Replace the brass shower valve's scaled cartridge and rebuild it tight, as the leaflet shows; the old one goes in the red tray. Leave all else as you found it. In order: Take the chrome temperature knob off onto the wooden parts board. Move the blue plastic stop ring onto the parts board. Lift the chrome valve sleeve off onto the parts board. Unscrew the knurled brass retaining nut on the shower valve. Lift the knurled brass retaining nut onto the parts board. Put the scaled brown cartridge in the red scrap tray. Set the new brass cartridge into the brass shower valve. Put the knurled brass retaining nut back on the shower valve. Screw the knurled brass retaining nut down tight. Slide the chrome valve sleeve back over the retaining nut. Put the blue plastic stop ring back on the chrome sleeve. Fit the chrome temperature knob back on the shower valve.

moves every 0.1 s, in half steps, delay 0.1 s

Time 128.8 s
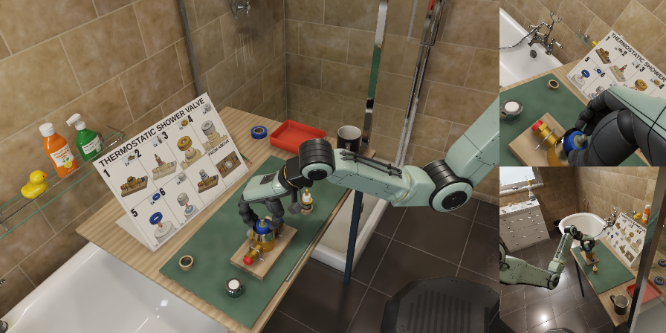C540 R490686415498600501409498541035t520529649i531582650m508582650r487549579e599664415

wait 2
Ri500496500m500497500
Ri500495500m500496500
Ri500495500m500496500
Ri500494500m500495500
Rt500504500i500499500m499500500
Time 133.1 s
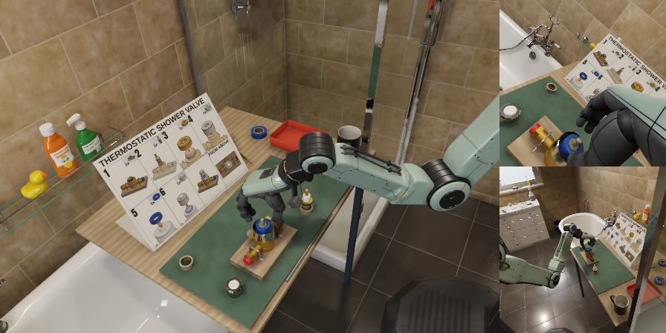C540 R490681415498600501409498541045t519524648i531588650m508588650r487548580e598663415

R500494500
R499490502499500498500
R501486502
R501482502501500498500
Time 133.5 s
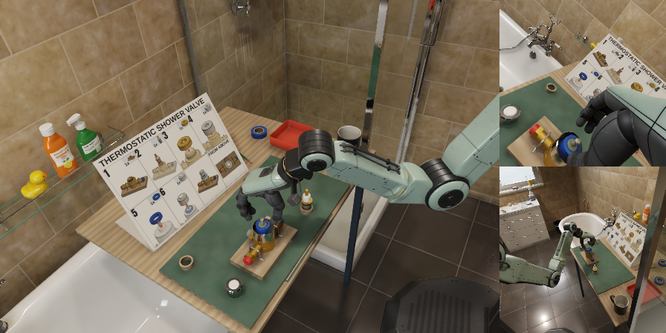C540 R490680415499600500409499542045t519524648i531588650m508588650r487548580e597663415

R499482502501500498500
R499486502499500498500
hold
R500498500
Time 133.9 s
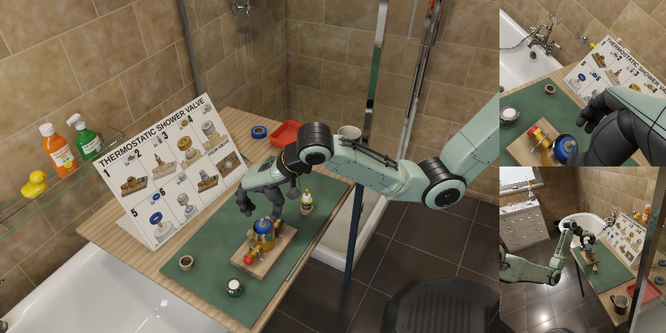C540 R490676415500600500409500542045t519524648i531588650m508588650r487548580e595661415

hold
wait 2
Rt500494501i499507501m499493496
Rt500482502i495520502m498478481
Rt500472501i492529500m499467459
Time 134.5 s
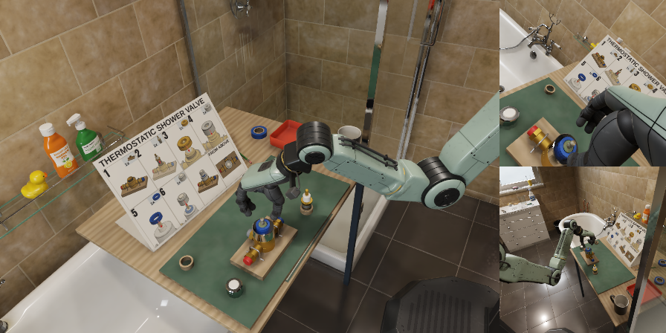C540 R490676415501600500409501542046t519523649i531590650m508587649r487548580e595661415

Rt500471498i492524498m501473453
Rt500480497i493516496m502488463
Rm501497485
Rm500499493
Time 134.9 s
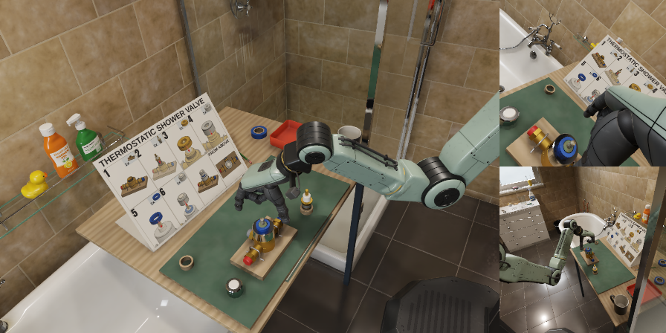C540 R490676415501600500409501542077t519491649i521621650m508552598r487548580e595661415

Rm500500496
Ri500501500
hold
hold
